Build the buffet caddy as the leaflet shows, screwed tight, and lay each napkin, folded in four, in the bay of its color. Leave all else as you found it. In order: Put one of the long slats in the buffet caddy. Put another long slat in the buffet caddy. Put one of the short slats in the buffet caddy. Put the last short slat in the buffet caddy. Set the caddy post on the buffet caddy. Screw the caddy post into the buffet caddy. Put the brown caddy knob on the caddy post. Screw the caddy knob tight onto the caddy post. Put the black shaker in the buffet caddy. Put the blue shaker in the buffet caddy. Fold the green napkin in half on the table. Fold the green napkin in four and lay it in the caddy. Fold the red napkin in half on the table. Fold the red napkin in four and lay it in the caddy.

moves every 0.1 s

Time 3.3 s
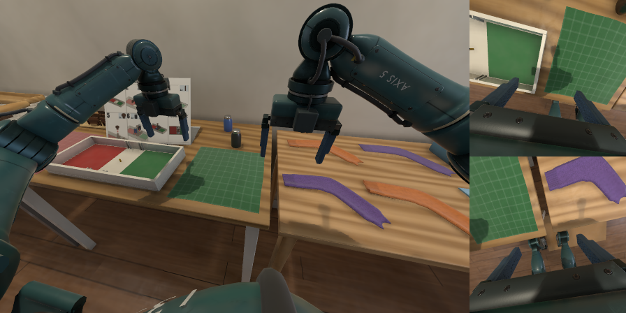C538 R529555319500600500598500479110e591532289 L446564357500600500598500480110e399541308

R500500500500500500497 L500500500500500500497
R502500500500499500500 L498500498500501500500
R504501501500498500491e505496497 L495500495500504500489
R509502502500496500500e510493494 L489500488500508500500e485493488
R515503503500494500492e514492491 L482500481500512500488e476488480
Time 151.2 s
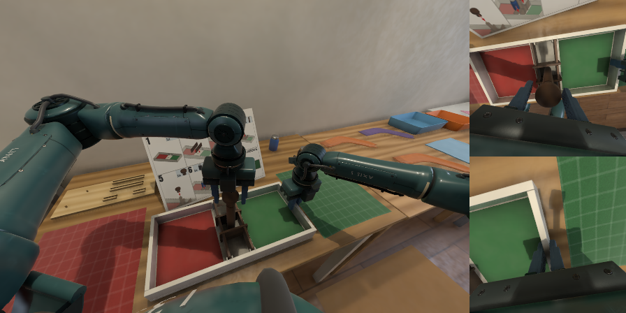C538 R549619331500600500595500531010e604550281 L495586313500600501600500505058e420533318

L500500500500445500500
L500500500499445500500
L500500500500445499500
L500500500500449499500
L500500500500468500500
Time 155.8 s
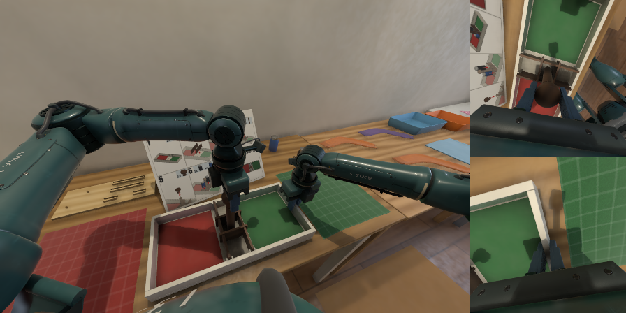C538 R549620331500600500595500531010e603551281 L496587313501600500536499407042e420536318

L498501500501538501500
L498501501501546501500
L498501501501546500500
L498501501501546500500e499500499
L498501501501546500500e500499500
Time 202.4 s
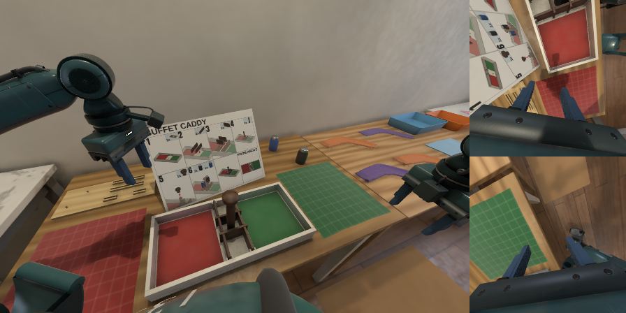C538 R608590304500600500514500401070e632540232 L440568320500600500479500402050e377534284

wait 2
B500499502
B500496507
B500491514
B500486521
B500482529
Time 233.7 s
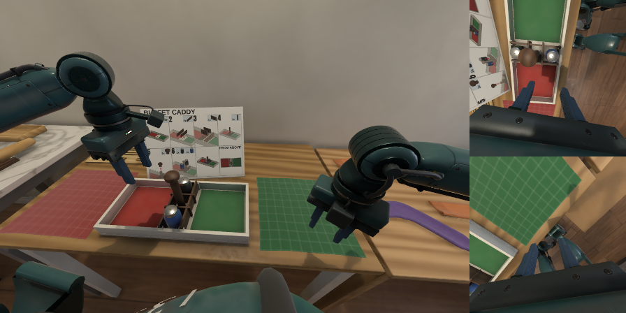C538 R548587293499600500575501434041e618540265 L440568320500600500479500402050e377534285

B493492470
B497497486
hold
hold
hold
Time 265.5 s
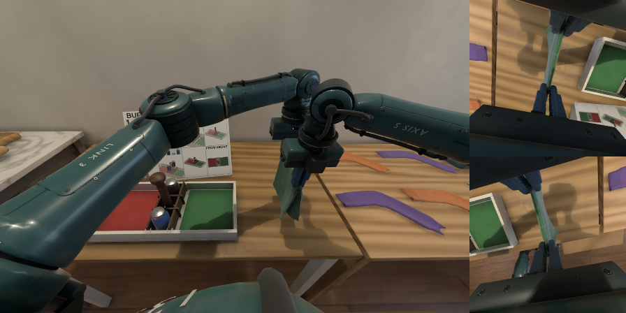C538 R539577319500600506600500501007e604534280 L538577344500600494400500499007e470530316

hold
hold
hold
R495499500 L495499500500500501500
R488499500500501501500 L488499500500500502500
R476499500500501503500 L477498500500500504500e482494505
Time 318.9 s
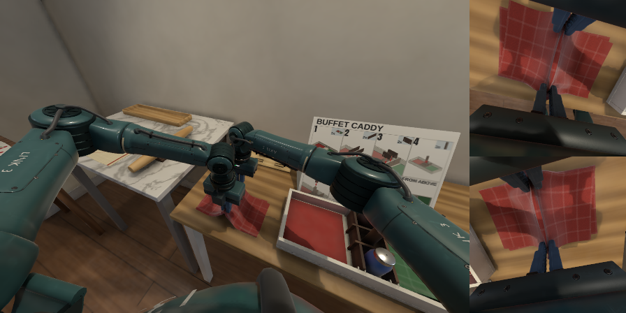C538 R503610348498600495409500541007e556553298 L492611325503600505591499459007e418535318

R502475503 L502474502
R502474503 L503475502
R502475503 L503475503
R503475503 L503475504
R504475503 L504475504
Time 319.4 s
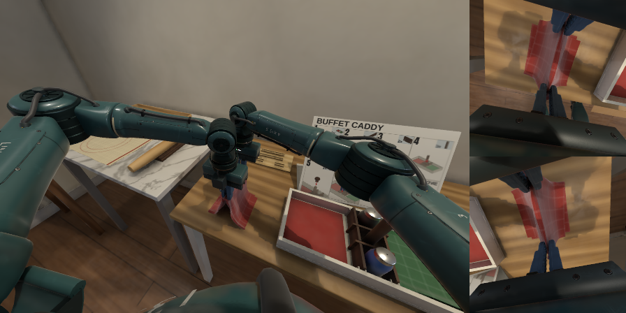C538 R504596350498600495409500541007e557545298 L493597326503600505591499459007e418529317

R505475503 L505475503
R508474502 L508474502e505485499
R511473502499500499500 L510472501500500499500e507484499
R514472500 L515472499
R516474499499500499500 L517474498499500499500
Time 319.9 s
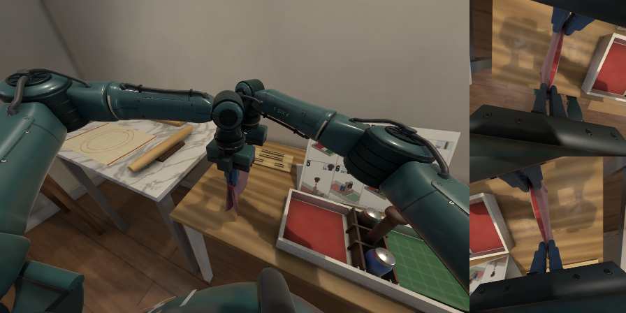C538 R509582350499600494409501541007e559538298 L498583327504600505591499459007e422522316

R520479497499500498500 L519478496499500498500
R521484495 L520483495499500498500
R522490492499500497500 L522490492499500497500
R526494490498500495500e522488495 L526495489498500496500
R531497486498500494500e527482493 L530498486497500495500
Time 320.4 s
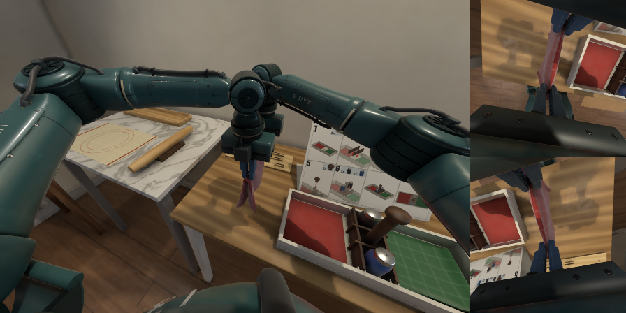C538 R520575347504600492409507541007e568533297 L509575323508600502591493459007e430519317

R535497484497500494500e529480491 L535498485497500494500
R538498483497501494500e530483489 L538498483498500494500
R539498483497500495500e530483487 L539498483498500494500
R540499483497500495500e528485486 L539499482497500494495
R539499483497500494500e526488486 L539499483497500494500
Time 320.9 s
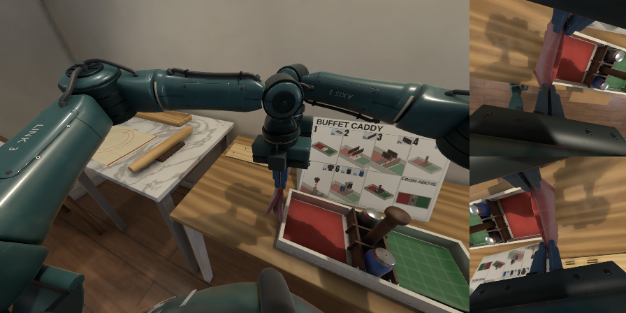C538 R540574338514598488410518541007e584523291 L529574314519598497590482459003e444520319

R538500483497500493500e523486486 L539499483497500493500
R538500483497500493500e521487485 L539500483497500493500
R538501483497500494500e520489484 L538501483497500493500
R538501484497500494500e518487484 L538501482497500493500e526504496
R536500485497500493500e516489486 L536500484498500493500
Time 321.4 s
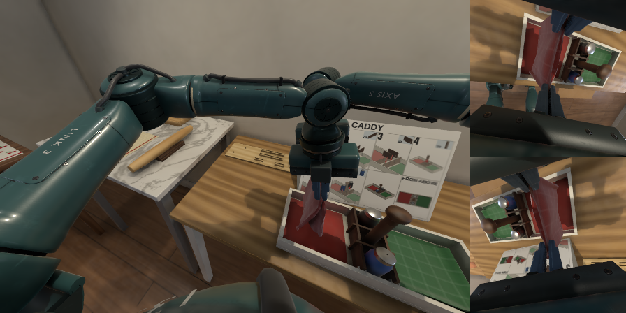C538 R560573329525595483413530540007e596516282 L550573305530595492587469461002e459522318

R532500485497500493500e513489487 L532500485498500493500
R528502487497500494500e509489488 L528501487497500494500
R525502490497500495500e508492489 L525502489498500495500
R522502491498500496500 L522502490498500495500
R519502492498500496500 L519502492498500496500
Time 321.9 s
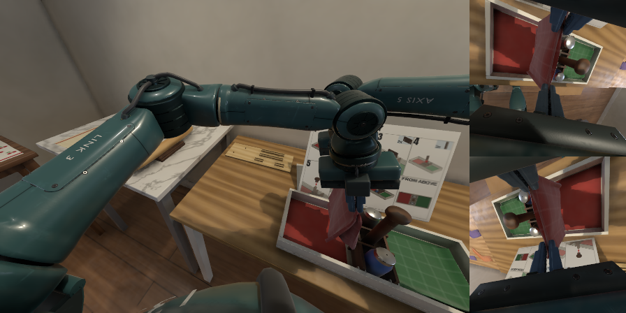C538 R575574322535591478417540538007e601512276 L565574298539591488583459462002e469525315

R513501494499500497500 L513502494499500497500
R508501497499500498500 L507501496499500498500
L503500499
hold
hold
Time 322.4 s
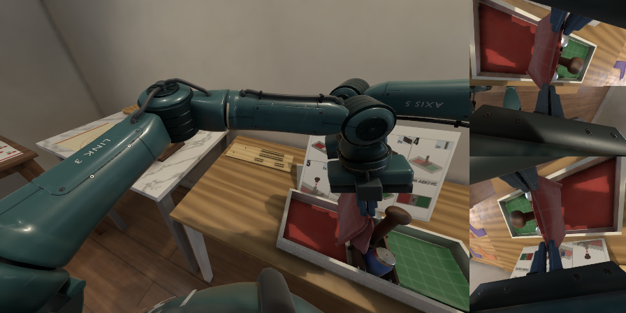C538 R579575320537590477418544537007e603513274 L569575296542590487582456463002e471526315

R500500500
hold
hold
hold
hold
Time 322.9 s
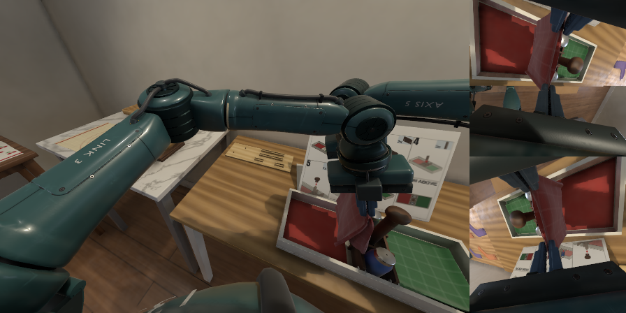C538 R579575320537590477418544537007e603513274 L569575296542590487582456463002e471526315

hold
hold
hold
hold
hold
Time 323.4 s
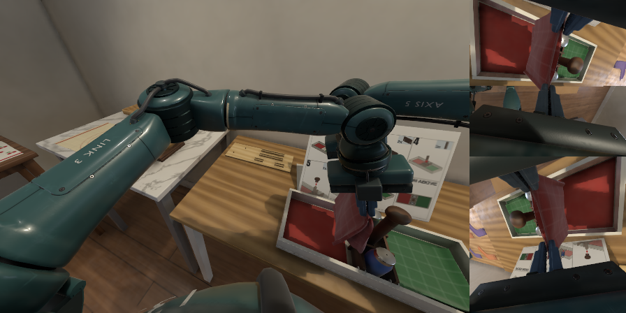C538 R579575320537590477418544537007e603513274 L569575296542590487582456463002e471526315

hold
hold
hold
hold
hold
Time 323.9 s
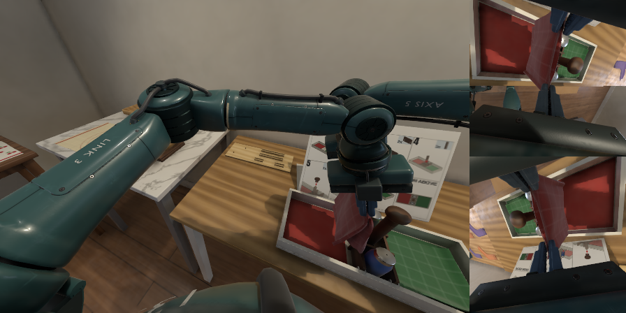C538 R579575320537590477418544537007e603513274 L569575296542590487582456463002e471526315

hold
hold
hold
hold
hold
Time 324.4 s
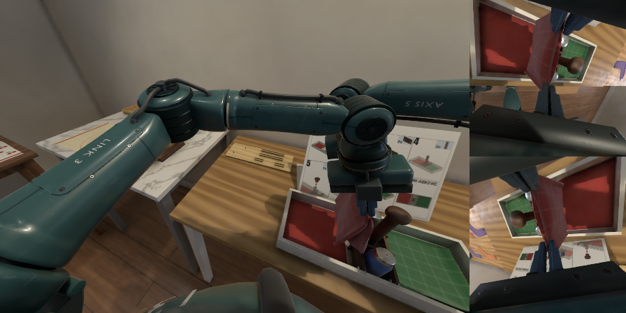C538 R579575320537590477418544537007e603513274 L569575296542590487582456463002e471526315

hold
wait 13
R500503500 L500504500
R500508500e501499502 L499509500
R500514499 L499515499500501499500
R501516499500501500500 L500517499
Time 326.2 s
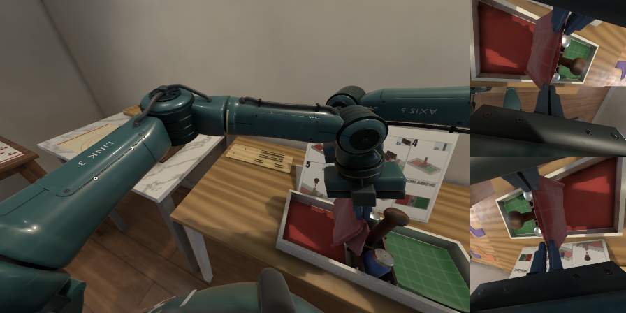C538 R579578320537590477418544537007e603514275 L568579297542590487582456463002e471529315

R503516498 L503516497500500500500
R506511497501500500500 L508511495
R510508494501498500500 L512508493500499500500
R513506494 L515505492500498500500
R513504494500498500500 L515503493500498500500
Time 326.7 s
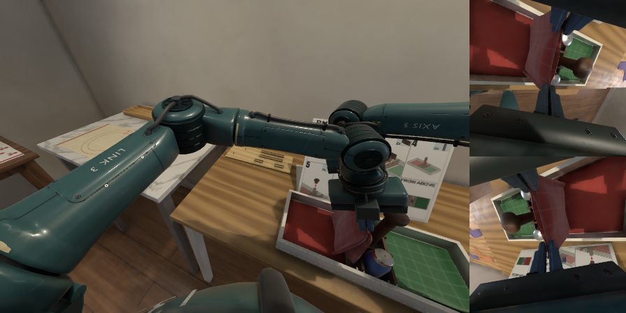C538 R583585318538590478418543537007e607517273 L573586294542590487582456464002e476532314

R512502495500498500500 L512501494500498500500
R509501496500498499495 L508500496500498500500
R505500498 L505500499
R502500499
L501500500
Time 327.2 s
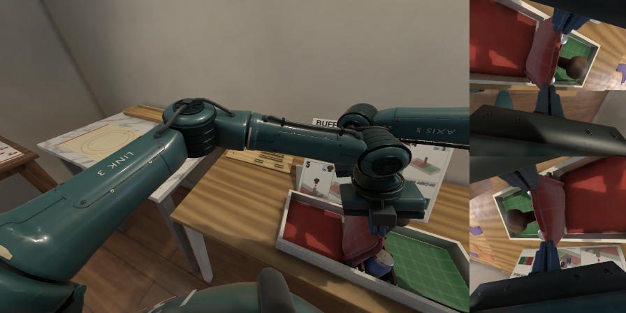C538 R587586316539590479417544535003e609518270 L577586292542590488583456466002e480532312

hold
hold
hold
hold
hold
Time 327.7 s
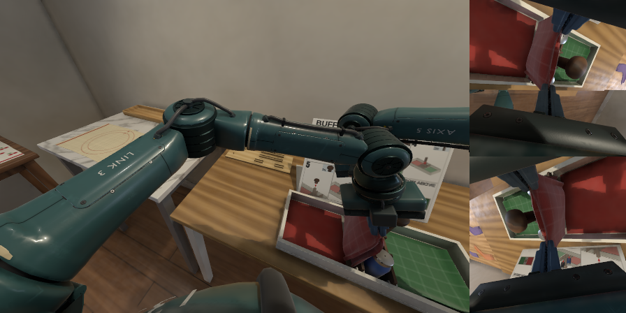C538 R587586316539590479417544535003e610518270 L577586292543590488583456466002e480532312

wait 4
R500502500 L499502500
R499504501 L499504501
R499507502 L498507501
R498509502500501500500 L497509502
R496509502 L496509502500501500500
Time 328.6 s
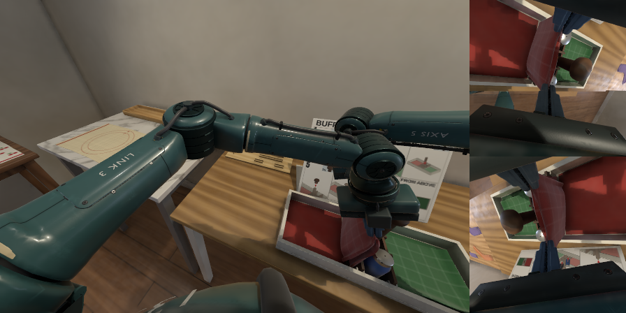C538 R586589317539590478417544535003e609519272 L576589292542590488583456466002e479534312

R494508503500501500500 L495508503
R492507504 L491507504500501500500e492500504
R488506506 L488506506500501500500
R485506507500501501500 L485505507500501500500
R482506508 L483506508
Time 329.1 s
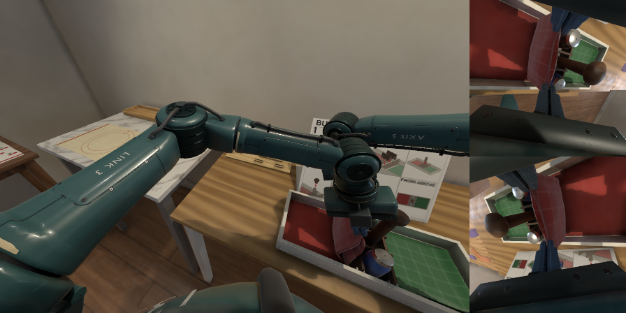C538 R581592319538590478418544536003e605521276 L571592295542590488582456464002e474535315

R482508508500501500500 L482507508499501499500
R483509508 L482509508
R483511508500500499500 L483511508
R484512508 L484512507
R484513507500500499500 L484513507500501499500
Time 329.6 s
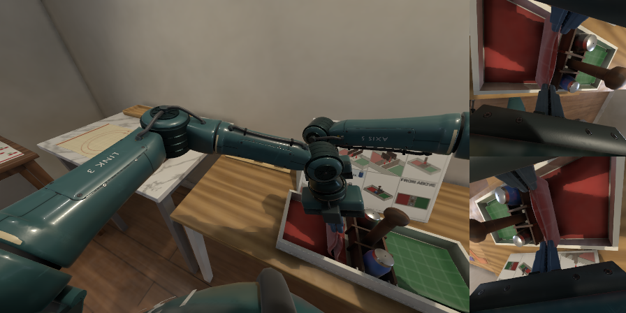C538 R572598324539589477418545537003e597524283 L562597299543589486582455464002e465538319

R485514506 L484513507e482505505
R486515507500501499500 L484514507e483505504
R486515507 L485515507499500499500e485506504
R486516506499500499500 L486517506e485509503
R487513506e484508509 L487515506
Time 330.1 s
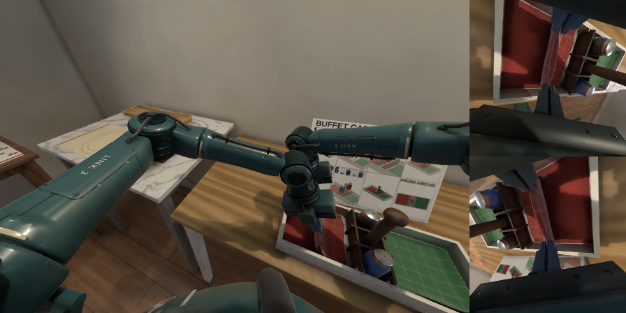C538 R565605327540589476419546537003e589530289 L555604303545588485581453463002e456542321

R488514505 L487515505
R488513506 L488513505
R489514505 L488513505
R489512505 L488513505
R490511505 L489512505
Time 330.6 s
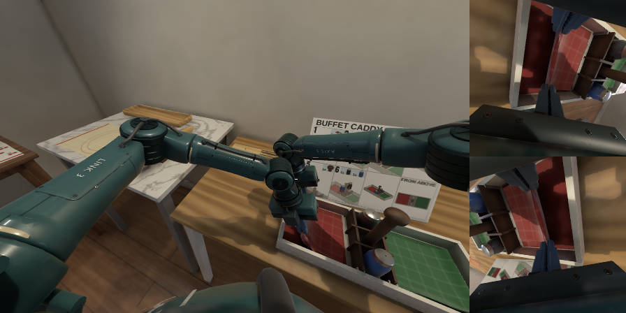C538 R559612330540588475420547537003e582534293 L548611306545588485580453463002e450545321

R490511504 L491511504500500499500
R493509503 L493508503
R495505502 L495506502
hold
hold
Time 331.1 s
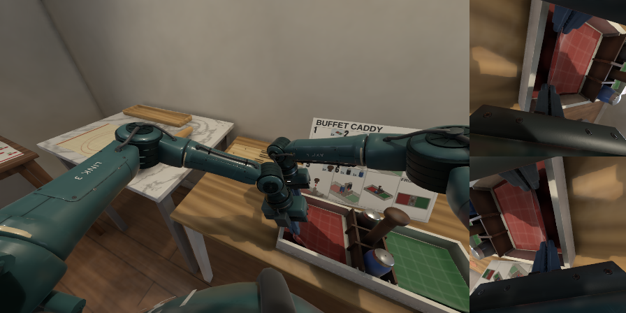C538 R555616331540588476420547537003e579537295 L544616307545588485580453463002e447548322

hold
R500500500500500500514 L500500500500500500515
L500500500500500500514
hold
hold
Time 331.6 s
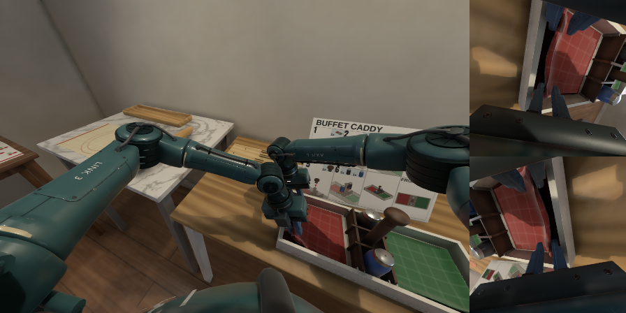C538 R555616331540588476420547537017e579537295 L544616307545588485580453463016e447548322

R499498500 L499498500
R498495501 L498495500
R496490502 L496490501
R495487503 L495487502
R494484504500500500508 L494484502500500500508
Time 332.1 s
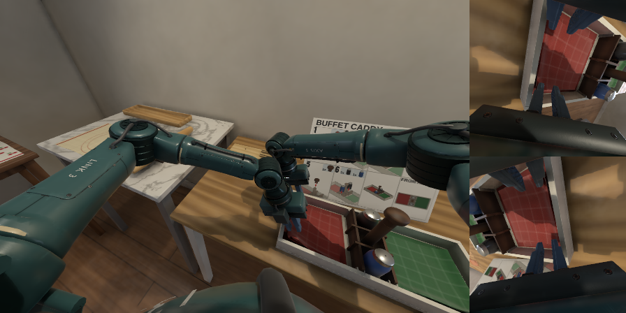C538 R553612332540588476420547537017e578535295 L543612308545588485580453463016e445546322

R494481504 L494481502
R494480504 L494479502
R495480503e498494500 L494480502e493486500
R497484502e497491500 L496484501
hold
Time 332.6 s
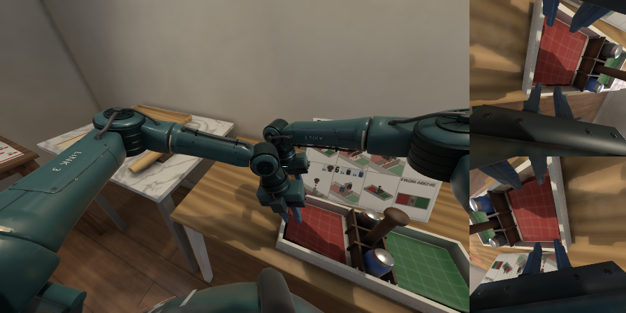C538 R551602334540588476420547537025e576531295 L540602309545588485580453463024e441540322

L500498500
hold
hold
R504500497500500499497 L496497499501500502504
R510502494500499498489 L491491498501500504517
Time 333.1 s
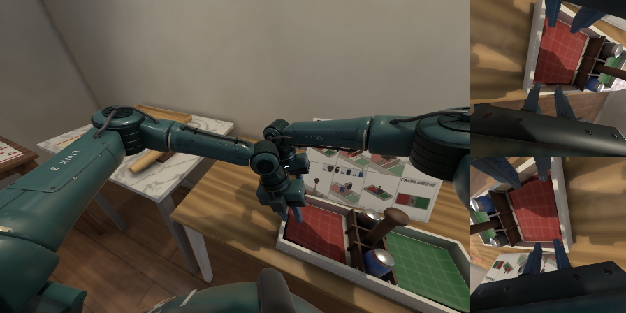C538 R552602333541588476420547537019e576530294 L538601308544589486581455463032e441539322

R520504490501499498500 L482482497502500507500
R527506486501499497493 L473476496503500509517
R530507484500499496500 L468475495504501510500
R529509484500499496495 L467477495504501510517
R530510485500499497500 L465480496503502510500
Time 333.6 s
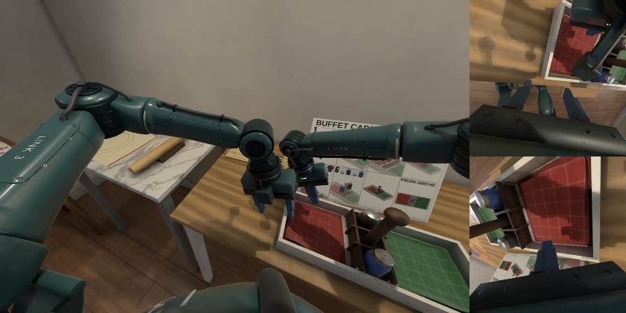C538 R566606326547586478422552535000e587528290 L523589306529595492587470460067e435528320

R529511486500499498500 L464481496503503510517e482479493
R528512486 L463482496503503510500e481479492
R527514486500500499500 L462483497503503509517e480482491
R525515487 L461485498503503509500
R520515490 L460486499503503509517
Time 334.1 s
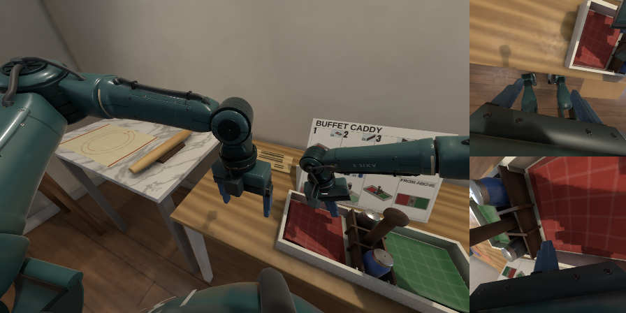C538 R580614318548585478423553535000e598530284 L503581305512599496588487454097e423519316

R515514493 L459487499502503509500
R510513495 L459489499502502509508
R505510498 L468493499502502507500
R502506500 L480496500502501504500
R501503500 L491499500
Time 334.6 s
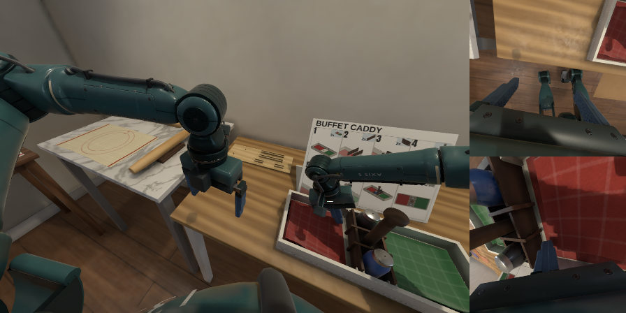C538 R584619317548585478423553535000e601533283 L488577305502600500587499451109e412516311

L497500500500500501500
hold
hold
hold
R500503500
R501506500e502507499
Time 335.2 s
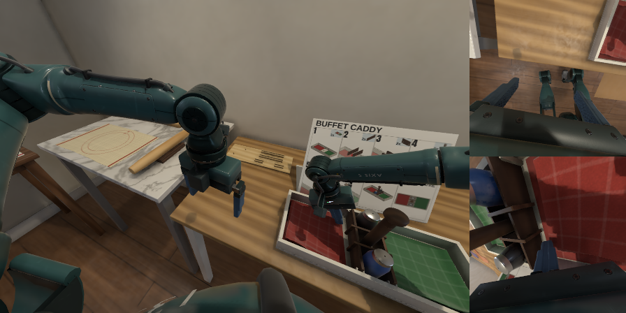C538 R584620317548585478423553535000e601533283 L487576305501600500587499451109e412516311

R501506499e504510498 Le501497499
R501504499e504509498
R500503500
R500503500
hold
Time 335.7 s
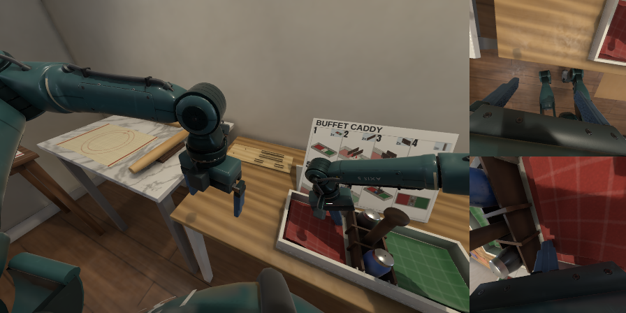C538 R584621317548585478423553535000e602536282 L487576305501600500587499451109e412515310

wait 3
R500502500
R500501500
R500501502
R500501503
R500501505
R500501506
R499501506
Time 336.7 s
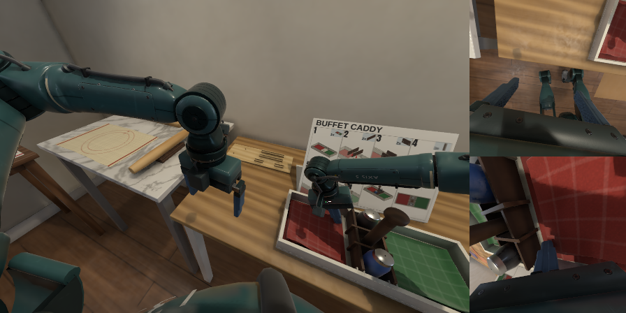C538 R584621318548585478423553535000e601536283 L487576305501600500587499451109e412515310

R499500506
R500501506
R500501505
hold
hold
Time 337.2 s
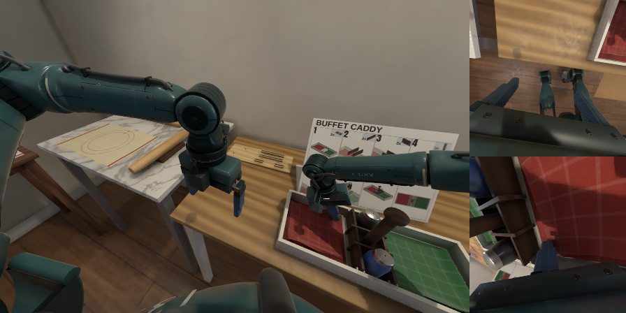C538 R584621321548585478423553535000e600537284 L487576305501600500587499451109e412515310

hold
R500499500
R500497500
R499491501
R498485501501500501500
R495480501501500502500
